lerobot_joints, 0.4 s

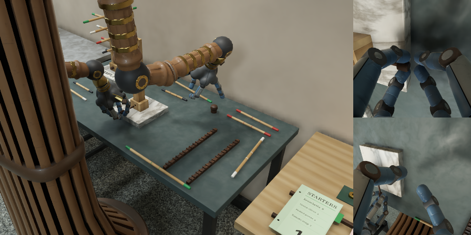R joints 4 1 12 93 30 -97 131, 548 -233 930, 8 49 -87, -80 -48 -35, 30, tips 0 -25 179, 146 0 158, 0 25 179, -144 0 160. L joints 0 -28 -24 101 -18 -54 63, 357 37 813, 37 -6 -93, -76 -59 -26, 18, tips 0 18 179, 19 1 179, -1 -19 179, -18 0 179. Torso joints 657. Camera -573 -857 1657, 70 44 -56, 53 -84 1
{"right_j1.pos": 4.3, "right_j2.pos": 0.7, "right_j3.pos": 12.2, "right_j4.pos": 93.4, "right_j5.pos": 29.8, "right_j6.pos": -96.8, "right_j7.pos": 131.0, "right_grip.pos": 15, "right_thumb_x.pos": 0.0, "right_thumb_y.pos": -24.6, "right_thumb_z.pos": 179.1, "right_index_x.pos": 145.6, "right_index_y.pos": 0.0, "right_index_z.pos": 157.7, "right_middle_x.pos": 0.1, "right_middle_y.pos": 24.6, "right_middle_z.pos": 179.1, "right_ring_x.pos": -143.7, "right_ring_y.pos": -0.2, "right_ring_z.pos": 159.7, "left_j1.pos": 0.3, "left_j2.pos": -28.1, "left_j3.pos": -24.2, "left_j4.pos": 100.6, "left_j5.pos": -18.4, "left_j6.pos": -54.0, "left_j7.pos": 63.2, "left_grip.pos": 9, "left_thumb_x.pos": 0.0, "left_thumb_y.pos": 18.1, "left_thumb_z.pos": 179.0, "left_index_x.pos": 18.9, "left_index_y.pos": 1.4, "left_index_z.pos": 179.3, "left_middle_x.pos": -1.5, "left_middle_y.pos": -19.0, "left_middle_z.pos": 179.2, "left_ring_x.pos": -17.6, "left_ring_y.pos": 0.0, "left_ring_z.pos": 179.0, "t1.pos": 656.6}

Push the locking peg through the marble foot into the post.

{"right_j1.pos": 4.3, "right_j2.pos": 0.7, "right_j3.pos": 12.2, "right_j4.pos": 93.4, "right_j5.pos": 29.8, "right_j6.pos": -96.8, "right_j7.pos": 131.0, "right_grip.pos": 15, "right_thumb_x.pos": 0.0, "right_thumb_y.pos": -24.7, "right_thumb_z.pos": 179.1, "right_index_x.pos": 145.2, "right_index_y.pos": 0.0, "right_index_z.pos": 158.1, "right_middle_x.pos": 0.2, "right_middle_y.pos": 25.1, "right_middle_z.pos": 179.1, "right_ring_x.pos": -146.5, "right_ring_y.pos": -0.2, "right_ring_z.pos": 156.9, "left_j1.pos": 0.6, "left_j2.pos": -27.5, "left_j3.pos": -24.5, "left_j4.pos": 100.3, "left_j5.pos": -18.1, "left_j6.pos": -53.8, "left_j7.pos": 63.6, "left_grip.pos": 1, "left_thumb_x.pos": 0.0, "left_thumb_y.pos": 17.9, "left_thumb_z.pos": 179.2, "left_index_x.pos": -18.1, "left_index_y.pos": -24.6, "left_index_z.pos": 150.3, "left_middle_x.pos": 24.6, "left_middle_y.pos": 18.0, "left_middle_z.pos": 150.2, "left_ring_x.pos": -17.6, "left_ring_y.pos": 0.0, "left_ring_z.pos": 179.0, "t1.pos": 656.6}
